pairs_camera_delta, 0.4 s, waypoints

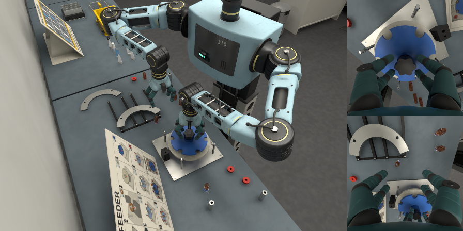R -55 -72 1054, 1 65 76, 91 -32 26, 69, tips 18 -43 131, 19 43 131, -19 43 131, -19 -43 131. L 64 73 980, 2 66 75, -99 -7 8, 44, tips 19 30 131, 19 -30 131, -19 -30 131, -19 30 131. Base. Camera 1753, -2 -65 -76

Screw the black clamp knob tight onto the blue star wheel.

R: grip=+1 index index_x=+0 index_y=+0 index_z=+0 middle middle_x=+0 middle_y=+1 middle_z=+0 ring ring_x=+0 ring_y=+0 ring_z=+0 | L: position x=+0 y=+1 z=+0 rotation rx=-0.7 ry=-29.5 rz=-33.9 thumb thumb_x=+0 thumb_y=+0 thumb_z=+0 index index_x=+0 index_y=+0 index_z=+0 middle middle_x=+0 middle_y=+0 middle_z=+0 ring ring_x=+0 ring_y=+1 ring_z=+0 | base forward=+0 left=+0 turn_left=+0.0
